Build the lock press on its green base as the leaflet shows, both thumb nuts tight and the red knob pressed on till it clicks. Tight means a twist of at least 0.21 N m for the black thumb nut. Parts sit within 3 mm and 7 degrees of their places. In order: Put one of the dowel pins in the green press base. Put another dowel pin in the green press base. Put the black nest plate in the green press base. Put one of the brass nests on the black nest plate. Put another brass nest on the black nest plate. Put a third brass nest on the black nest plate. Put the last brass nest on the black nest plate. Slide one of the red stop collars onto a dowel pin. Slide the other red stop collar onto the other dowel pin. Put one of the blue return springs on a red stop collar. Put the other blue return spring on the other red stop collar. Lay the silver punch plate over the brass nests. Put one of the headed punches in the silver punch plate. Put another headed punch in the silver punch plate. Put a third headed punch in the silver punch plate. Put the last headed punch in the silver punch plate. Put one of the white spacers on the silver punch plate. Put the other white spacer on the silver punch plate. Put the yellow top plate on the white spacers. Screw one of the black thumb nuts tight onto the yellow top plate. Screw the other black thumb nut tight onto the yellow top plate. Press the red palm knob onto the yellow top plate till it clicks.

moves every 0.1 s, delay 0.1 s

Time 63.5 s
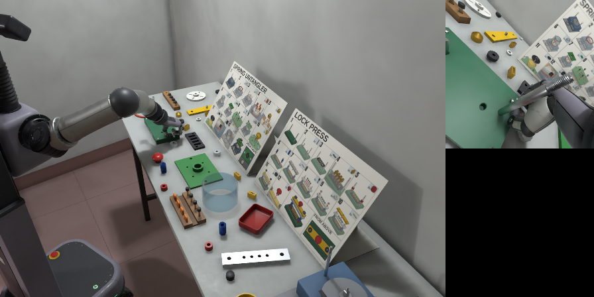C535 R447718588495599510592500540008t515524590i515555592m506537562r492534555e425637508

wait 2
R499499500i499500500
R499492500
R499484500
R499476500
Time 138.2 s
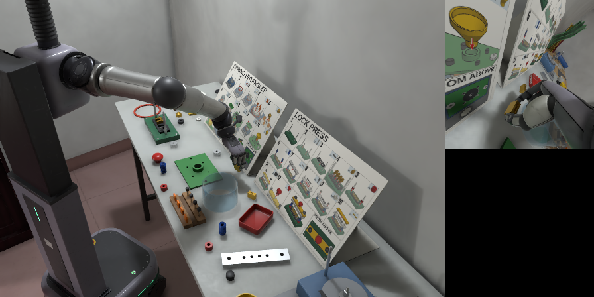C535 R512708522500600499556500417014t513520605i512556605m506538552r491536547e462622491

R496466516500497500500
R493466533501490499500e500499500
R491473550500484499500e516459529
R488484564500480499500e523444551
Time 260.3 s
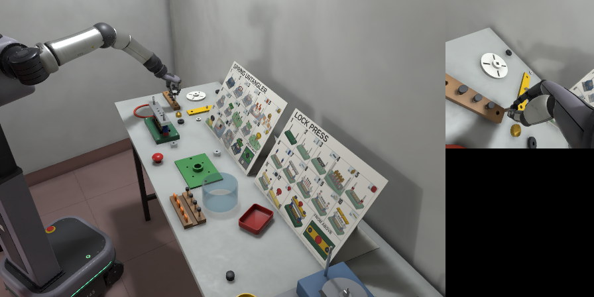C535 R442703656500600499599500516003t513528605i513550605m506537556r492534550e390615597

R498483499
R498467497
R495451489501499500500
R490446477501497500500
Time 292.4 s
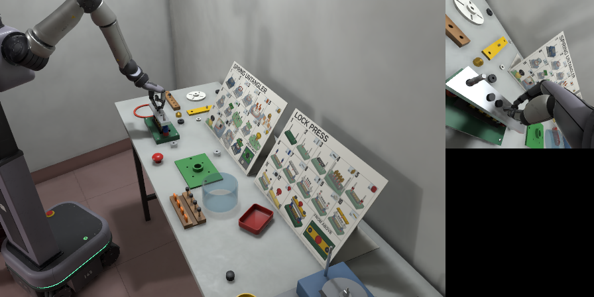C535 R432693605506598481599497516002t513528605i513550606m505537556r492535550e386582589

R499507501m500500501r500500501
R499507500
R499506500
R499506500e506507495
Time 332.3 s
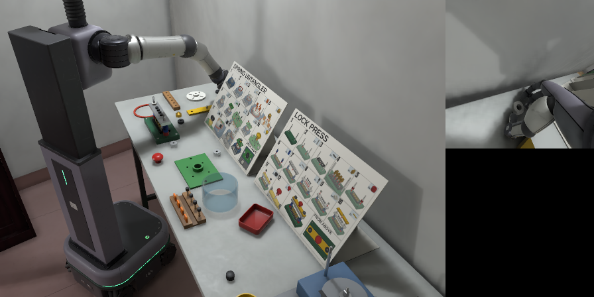C535 R514724660509599512581500442021t514516590i514563592m506537562r492534555e462633617

hold
Rt499501500i500498500
Rt500505500i501495500
R498499500
Ri501495500
Rt500502500i500495500
Rt500502500i500495500
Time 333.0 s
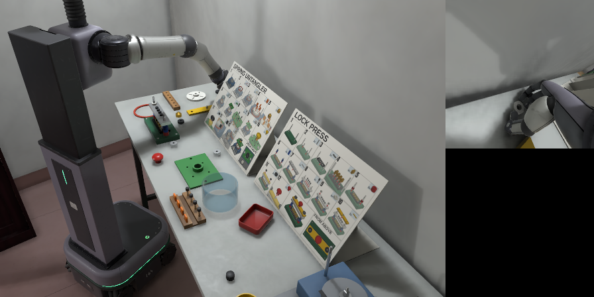C535 R513724660509599512581500442013t514521590i515556592m506537562r492534555e462633617

Rt500502500i500495500
Rt501503500i501495500
Rt500499500i500499500
Rt500502499i500498498m500500499r500500499
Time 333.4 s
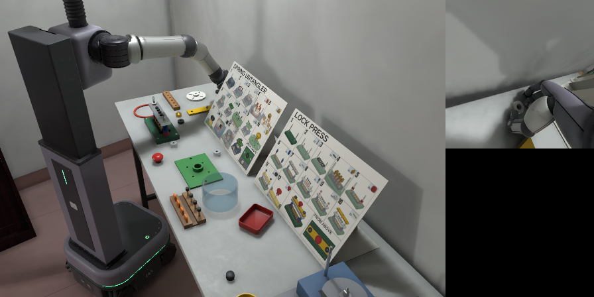C535 R513724660509599512581500442009t514522591i515553592m506537562r492534555e462633617

Rt500503499i500497498m500500497r500500497
Rt501505498i501496498
Rm500500497
Ri501495499m500500497r500500498
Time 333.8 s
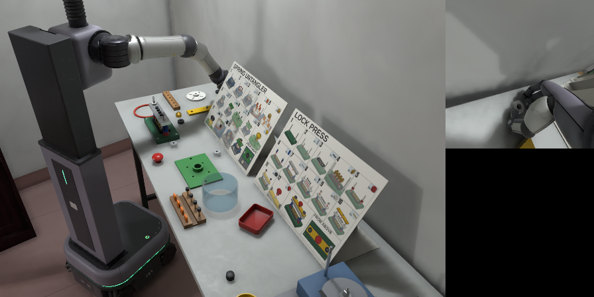C535 R513724660509599512581500442008t515523590i515553591m506537559r492534553e462633617

Rt500503499r500500498
Rm500500497r500500498
hold
R499495500m500500498r500501498
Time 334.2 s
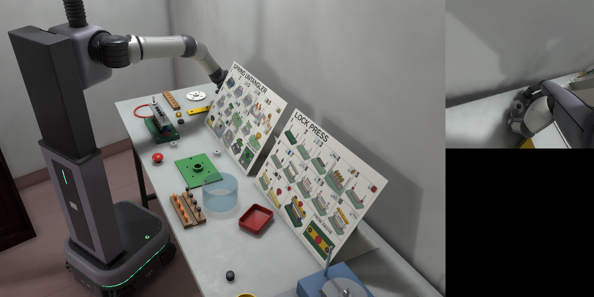C535 R513724660509599512581500442008t515524591i515552592m506537556r492534551e462633617

R499484500
R495471498
R484462493
R471458487m500501499r500501499
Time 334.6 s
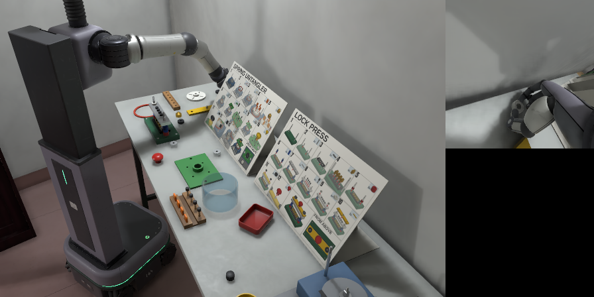C535 R512717660509599513581500442008t515524591i515552592m506537555r492535549e464626615

R461459482
R455461480
R452463479
R450464478
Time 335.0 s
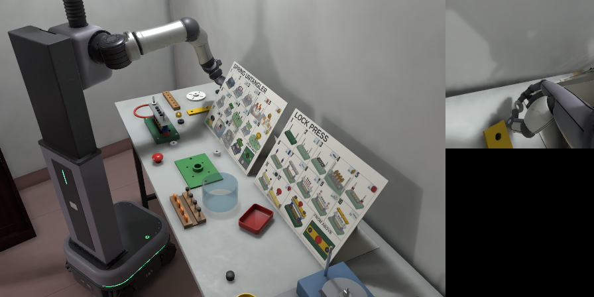C535 R500705654509599513581500442009t515524591i515552592m506538554r492536548e466609609

R450465478
R451466479
R457469481
R465475484
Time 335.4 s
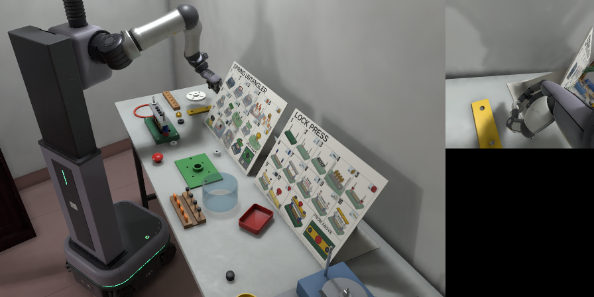C535 R485694647509599513581500442009t515524591i515552592m506538554r492536548e466598603

R477484490
hold
hold
hold
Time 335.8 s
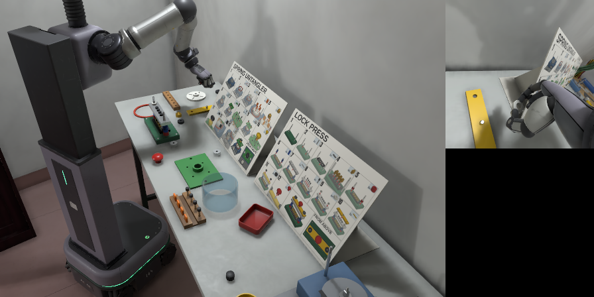C535 R479690644509599513581500442009t515524591i515552592m506538554r492536548e465594601

hold
B498500500
B491502500
B479505500
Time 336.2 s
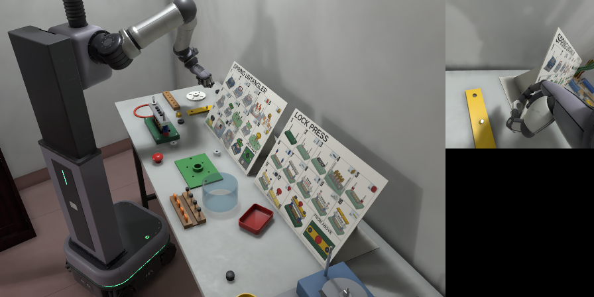C535 R479690644509599512581500442009t515524591i515552592m506538554r492536548e464594600

B465509500
R495496497 B453512500
B444514500
R498498499 B439515500
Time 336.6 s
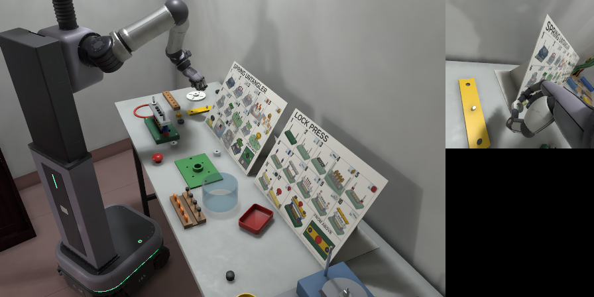C535 R467690634509599512581500442009t515524591i515552592m506538554r492536548e450594588

B436515500
B438515499
B442514499
B450513500
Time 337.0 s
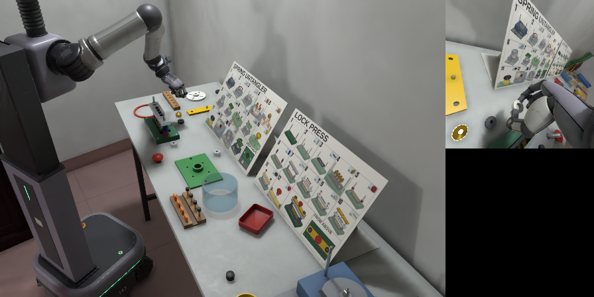C535 R447690616509599513581500442009t515524591i515552592m506538554r492536548e430594571

B460510500
B473507500
B487503500
R502501502500500500500
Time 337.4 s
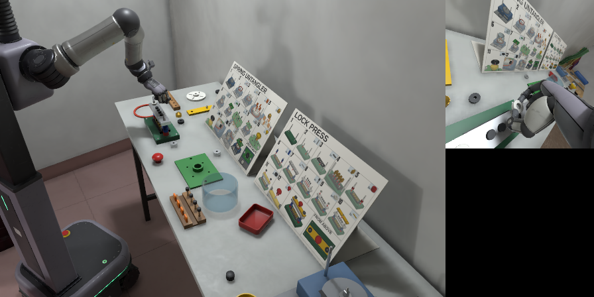C535 R434690606509599513581500442009t515524591i515552592m506538554r492536548e421594563

hold
hold
R498499500
hold
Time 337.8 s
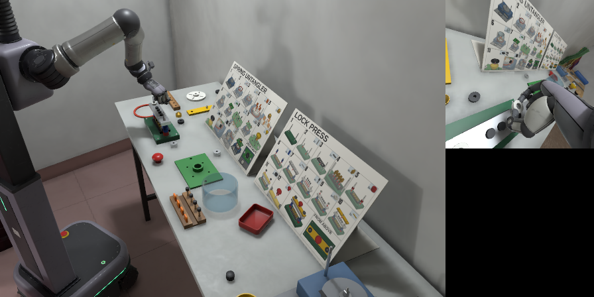C535 R436690607509599513581500442009t515524591i515552592m506538554r492536548e421594563

hold
hold
R501494490
R504489477
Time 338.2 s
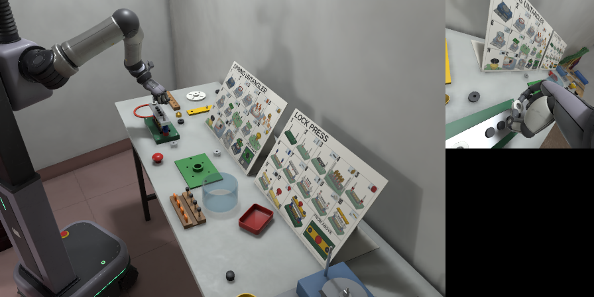C535 R435690607509599513581500442009t515524591i515552592m506538554r492536548e421594563

R507482462500500501500
R508481455
R506492461
R504506473
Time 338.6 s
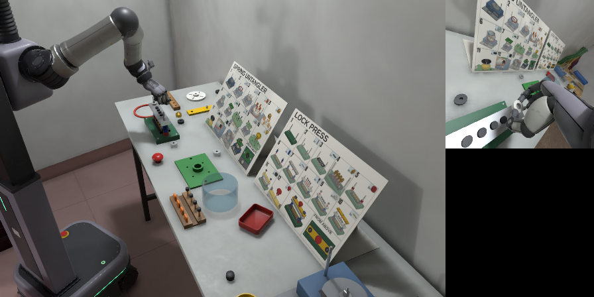C535 R438685595509599513581501442009t515524591i515552592m506538554r492536548e423589549

R501512486
hold
R499504498499500500500
R499500499
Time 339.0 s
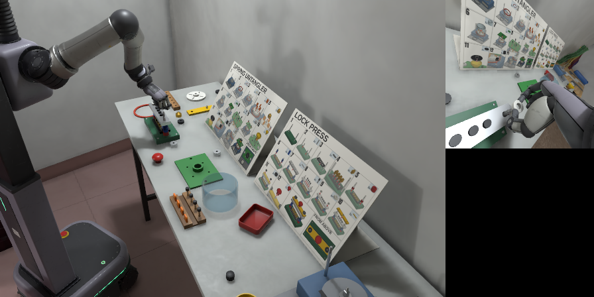C535 R439688590508599513581501442009t515524591i515552592m506538554r492536548e424591548

R499499500
hold
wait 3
R499501500
R499503499
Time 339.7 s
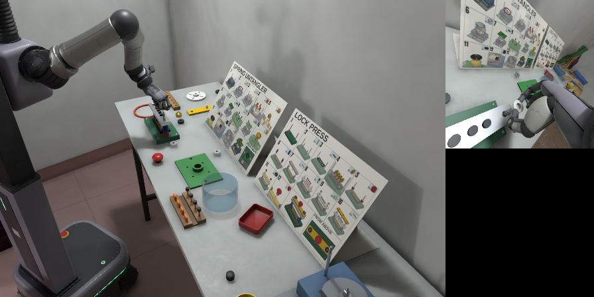C535 R439688590508599512581501442009t515524591i515552592m506538554r492536548e424591548

R499505499501500500500
R499506499
R499507499
R499507500
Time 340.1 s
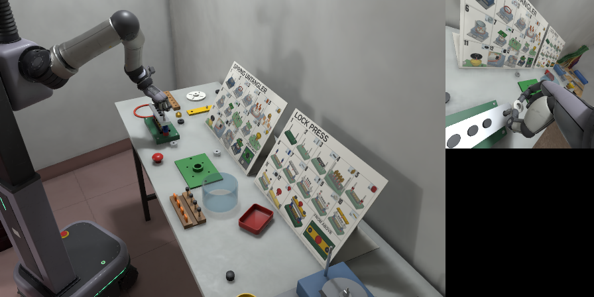C535 R439690590508599513581501442009t515524591i515552592m506538554r492536548e424592548

R500507500
R499507501
R499507500
R499507500
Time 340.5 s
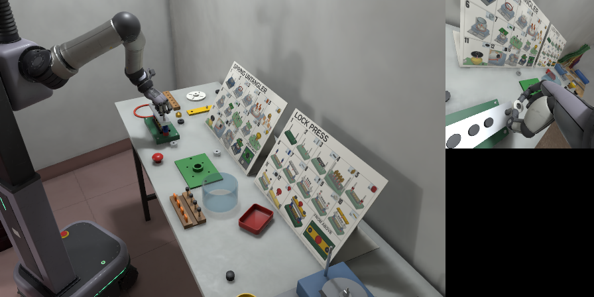C535 R439692590508599513581501442009t515524591i515552592m506538554r492536548e425593550

R499507500
R499507500
R499507500
R499507500
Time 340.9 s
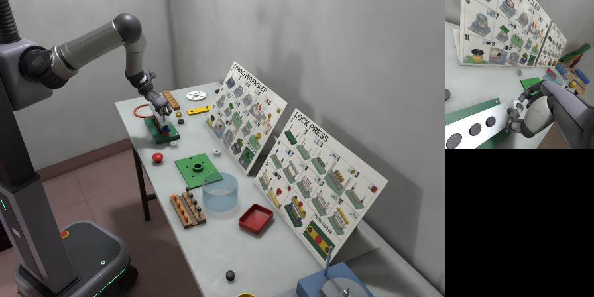C535 R439695590508599513581501442009t515524591i515552592m506538554r492536548e425595551

R499507500
R499507500
R499507500t499502499i501494497
R499507501
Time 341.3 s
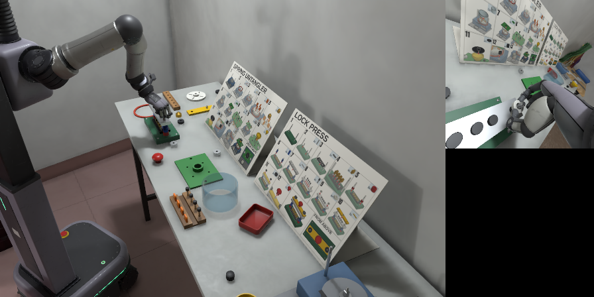C535 R439698590508599513581501442008t515524591i515552592m506538554r492536548e425596552

R499507500
R499507500
R499506500
hold
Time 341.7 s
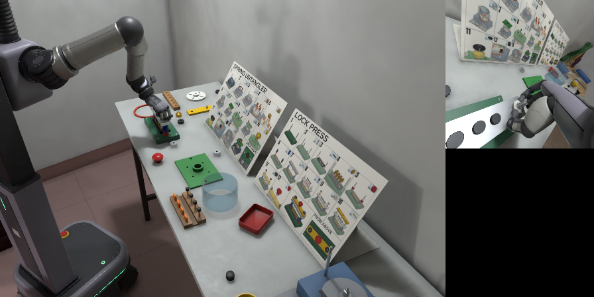C535 R439700590508599513581501442009t514524591i515552592m506538554r492536548e426598554

hold
hold
R499500500
Rt500501500i500498499
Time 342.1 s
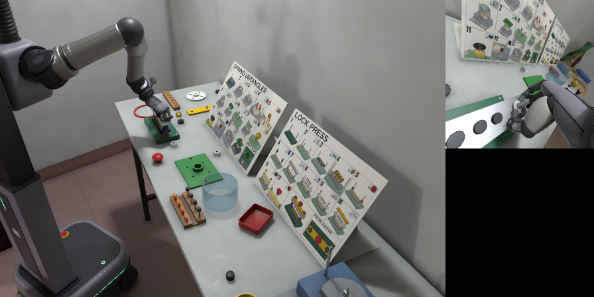C535 R439701590508599513581501442009t514524591i515552592m506538554r492536548e426598554

Rt500499500i500501500
Rt500498500i500502500
Rt500497500i500503500
Rt500496500i500504500
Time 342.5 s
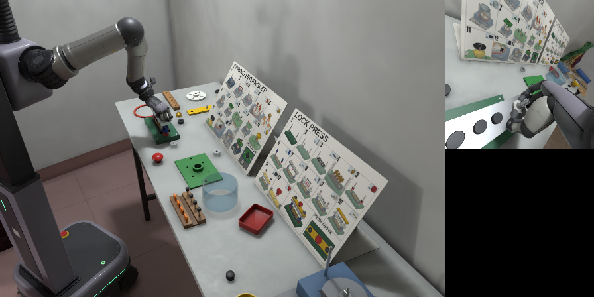C535 R439701590508599513581501442012t514522591i515554592m506538554r492536548e426598554

Rt499493500i499508500m500499502r500499502
Rt499493500i498509500m500500505r500499504
Rt499494500i498508500r500499505
Rm500500505r500499505
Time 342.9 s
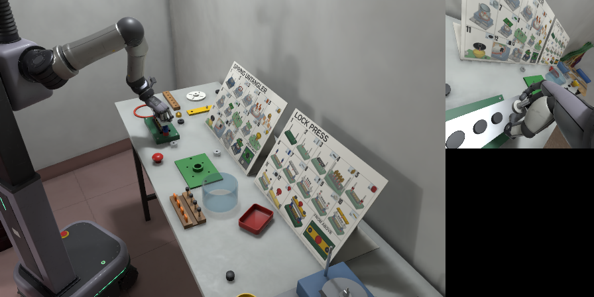C535 R439701590508599513581501442022t513515590i514562591m506537558r492535552e426598554

Rt500501500i499502500m500499505r500499504
Rt501506499i501493499m500499503r500500501
Rt501512498i502488497m500500498r500500498
R499493500t501509498i502490497m500500497
